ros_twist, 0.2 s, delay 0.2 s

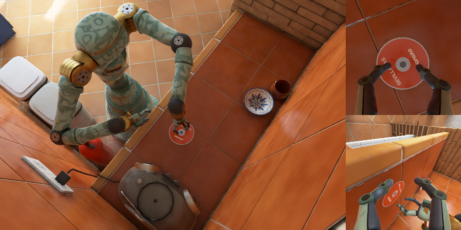R 330 -103 70, 25 75 -61, -12 65 75, 31, tips 0 -21 97, 0 21 97. L 491 -61 49, 31 -14 -94, -42 -91 0, 36, tips 0 24 96, 0 -23 97. Camera 648 -319 1093, -21 26 -94, 80 60 -1

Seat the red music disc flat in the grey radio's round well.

right_twist: {linear: {x: -0.038, y: 0.019, z: -0.024}, angular: {x: 0.34, y: -0.04, z: -0.23}}
right_gripper: {position: 0.031}
right_thumb: {thumb_x: 0.000, thumb_y: 0.000, thumb_z: 0.000}
right_index: {index_x: 0.000, index_y: 0.000, index_z: 0.000}
left_twist: {linear: {x: 0.037, y: -0.021, z: -0.086}, angular: {x: 0.00, y: 0.00, z: 0.00}}
left_gripper: {position: 0.037}
left_thumb: {thumb_x: 0.000, thumb_y: 0.000, thumb_z: 0.000}
left_index: {index_x: 0.000, index_y: 0.000, index_z: 0.000}
